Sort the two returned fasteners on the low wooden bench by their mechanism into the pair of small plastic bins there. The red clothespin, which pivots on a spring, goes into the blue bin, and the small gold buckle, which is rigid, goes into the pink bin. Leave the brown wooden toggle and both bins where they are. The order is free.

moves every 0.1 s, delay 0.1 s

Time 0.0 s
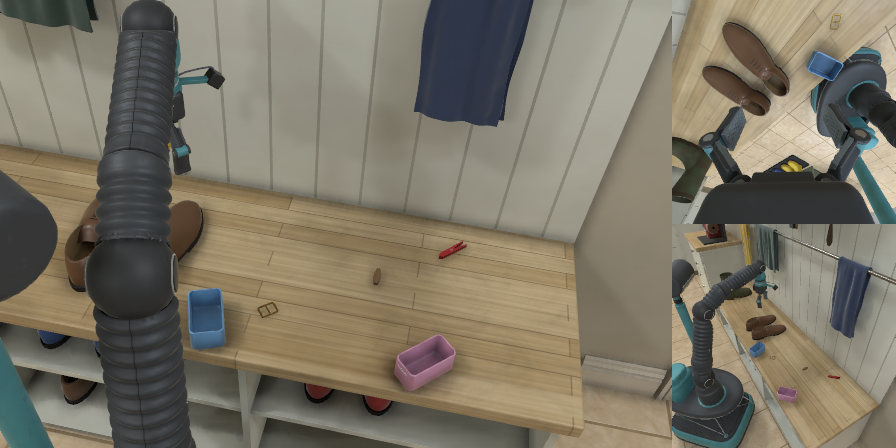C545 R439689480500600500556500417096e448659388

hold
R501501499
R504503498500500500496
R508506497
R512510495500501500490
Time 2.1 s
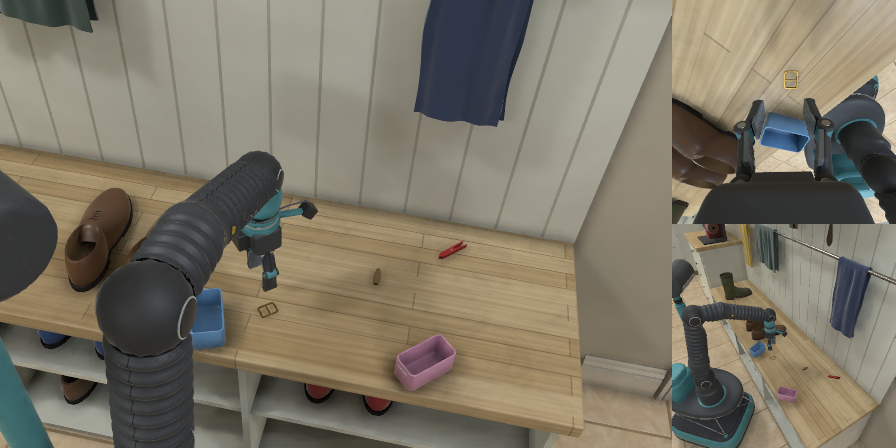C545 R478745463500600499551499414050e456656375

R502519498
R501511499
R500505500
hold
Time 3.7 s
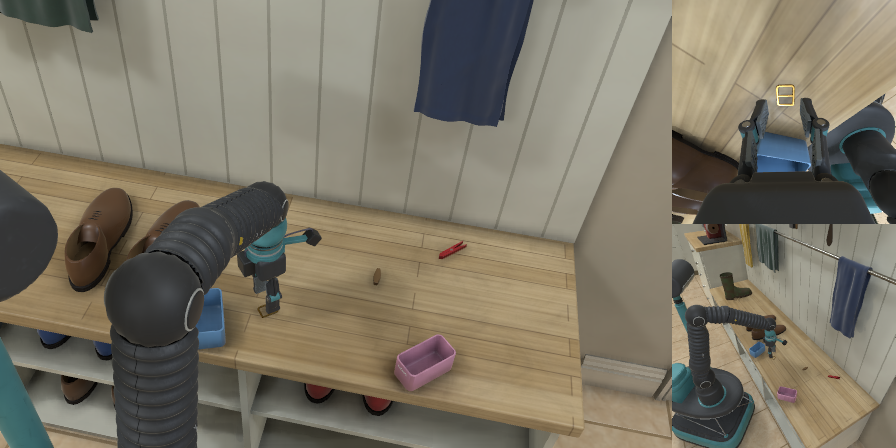C545 R480757462500600500550499413042e457656378

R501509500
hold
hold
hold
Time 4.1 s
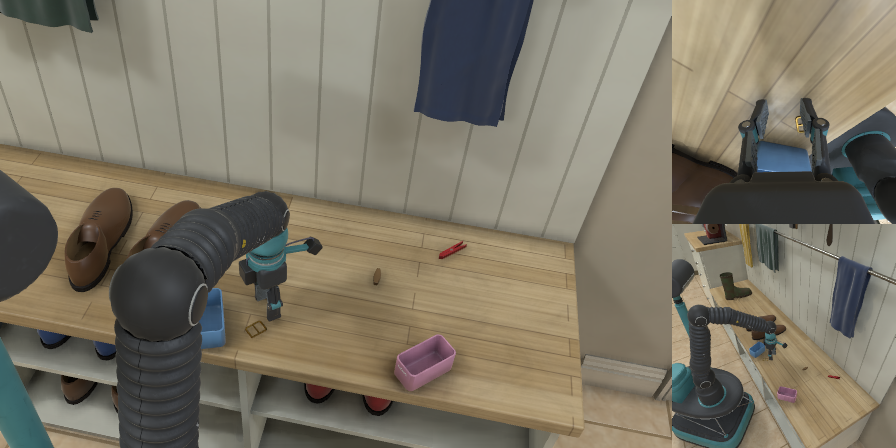C545 R480762461500600500549499413042e458657380

R500500499
R499500498
R498500496
R498500495
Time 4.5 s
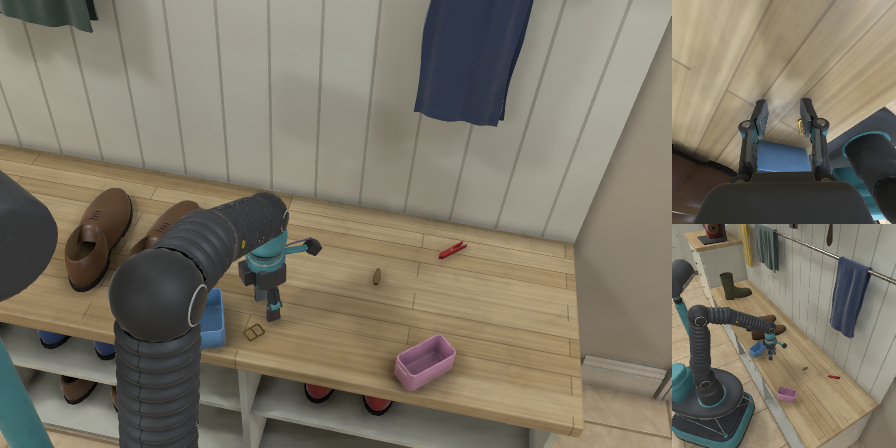C545 R480762461500600500549499413042e457657380

R498500495
R498500495
R498501494
R498502494
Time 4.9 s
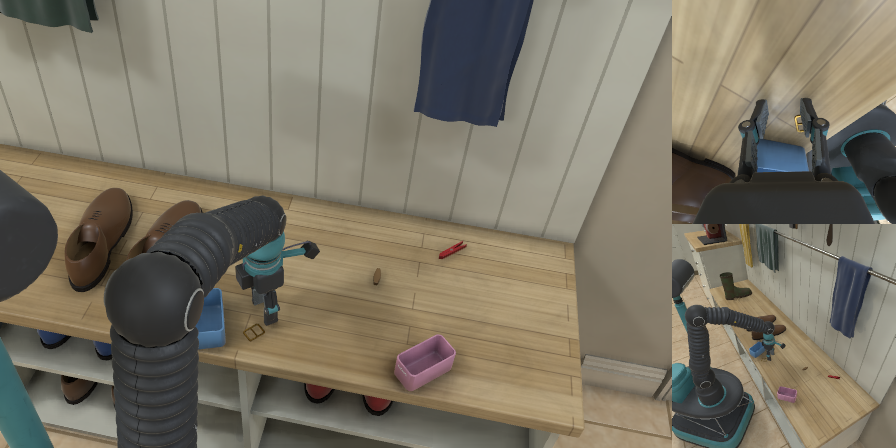C545 R479762459501600500549500413042e457656378

R498502495
R498502497
R499502498
hold
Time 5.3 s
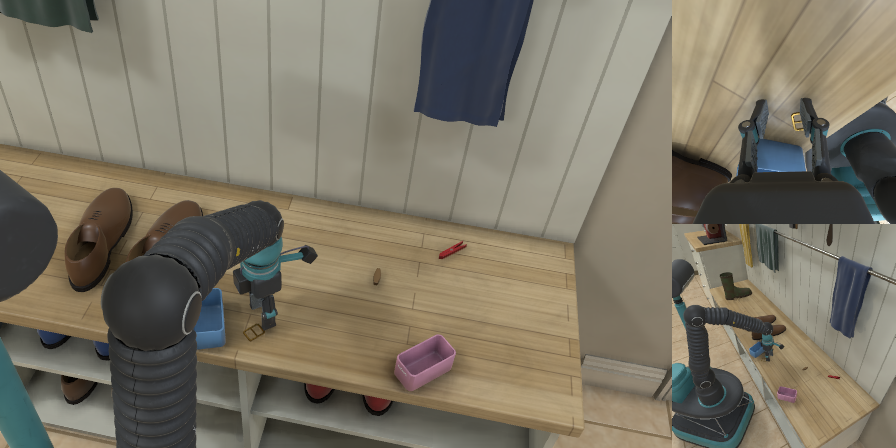C545 R478763457501600500549500413042e456656376

R500500500
hold
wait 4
R500498499
R500496498500499500500
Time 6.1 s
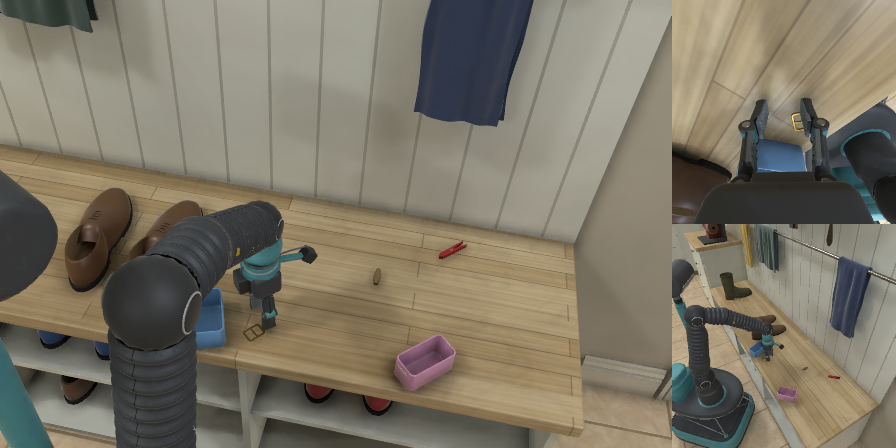C545 R478763457500600500549499413042e456656376

R499493496500497500500
R497492493500496500500
R495493489500494500500
R494496487500493500500
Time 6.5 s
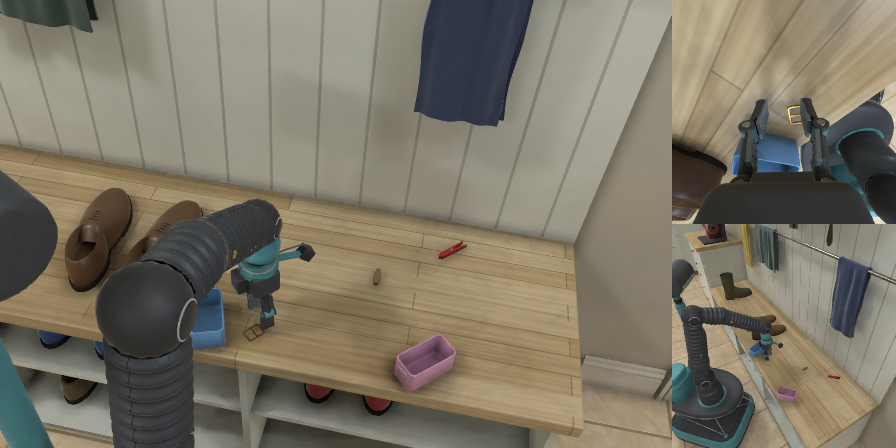C545 R477760454501600500553499415042e456655373

R494499487500492500500
R495502488500493500500
R497503491500495500500
R498504495499497500500
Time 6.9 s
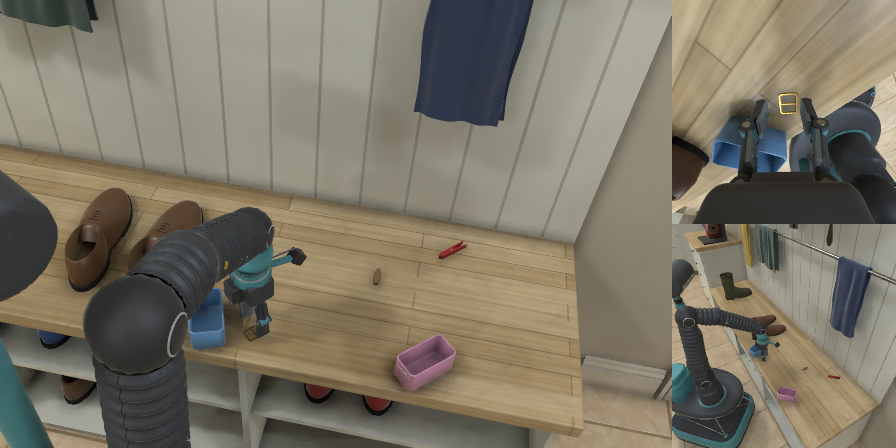C545 R474760449501600500562500421042e454655367

R499502498
hold
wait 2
R501501499
R501502497
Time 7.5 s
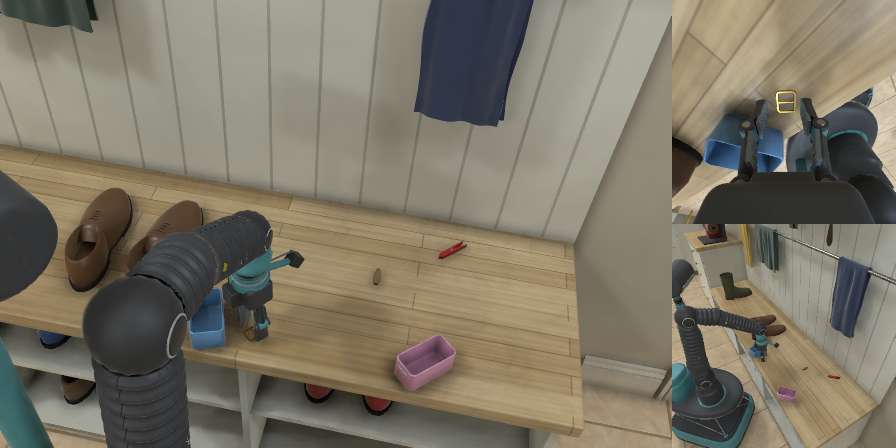C545 R474761448501600499563499422042e454655367

R501503497
R501503498
R500503499
R500502499
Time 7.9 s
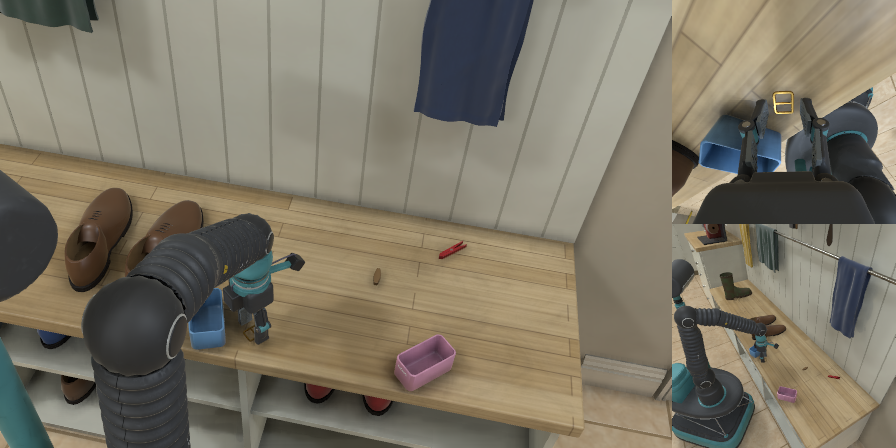C545 R475762447501600499563499422042e454655367

R500502500
R500502500
hold
R500501500
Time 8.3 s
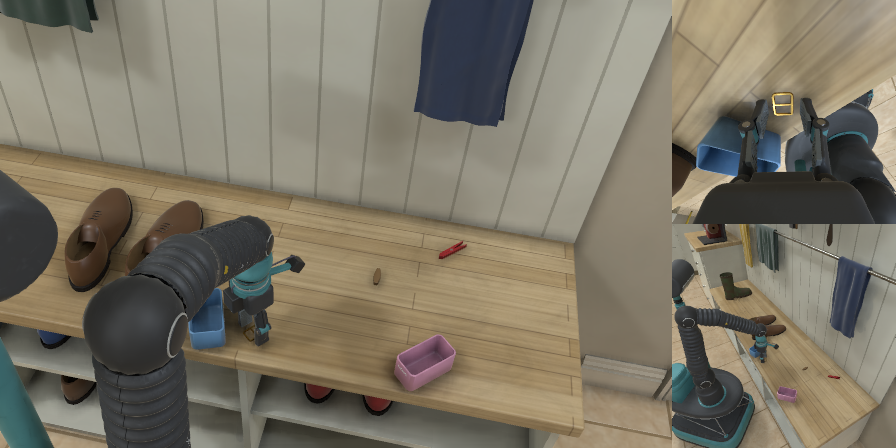C545 R474763447501600499563499422042e454655368

R501502500
hold
R500501500
R499501500
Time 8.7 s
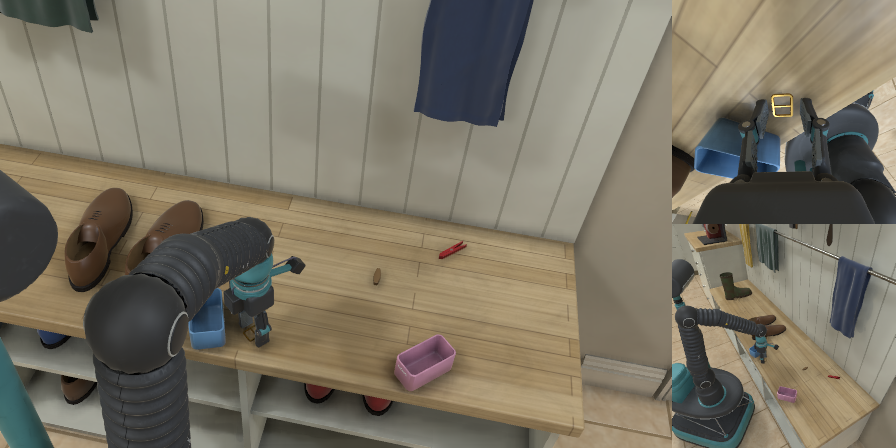C545 R475763447501600499563499422042e454655368

hold
R500501500
R500502500
hold
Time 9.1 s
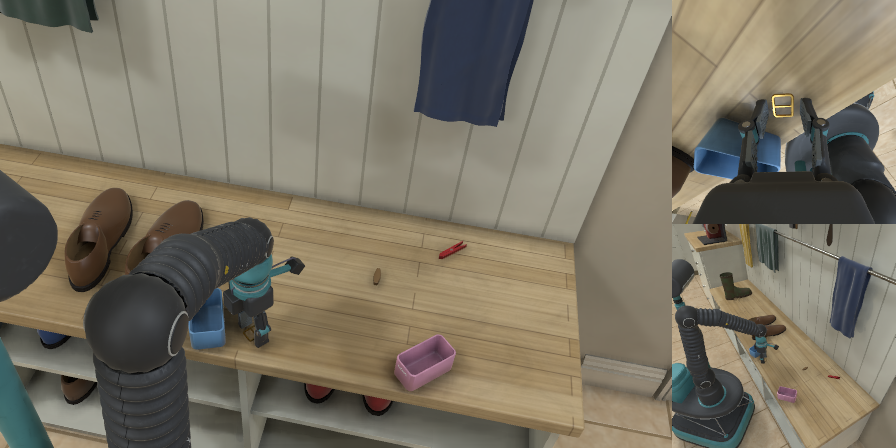C545 R474764447501600499563499422042e454655368

R500500500
hold
hold
hold
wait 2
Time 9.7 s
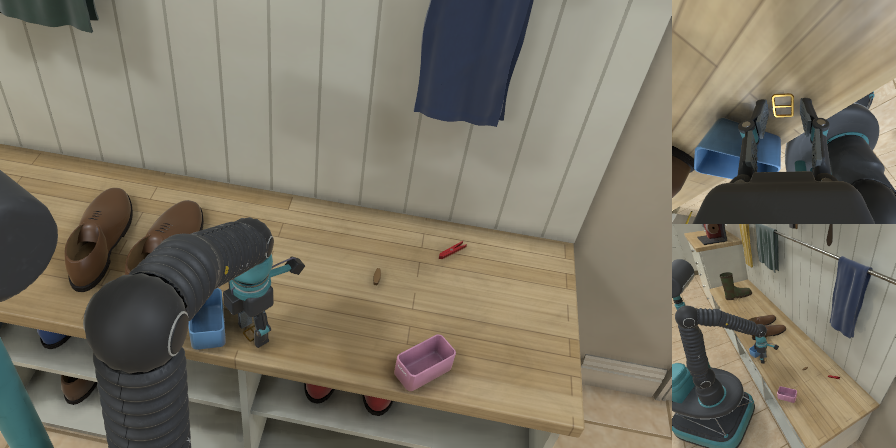C545 R474764447501600499563499422042e454655368

R501500500500500500491
hold
R500499500
hold
hold
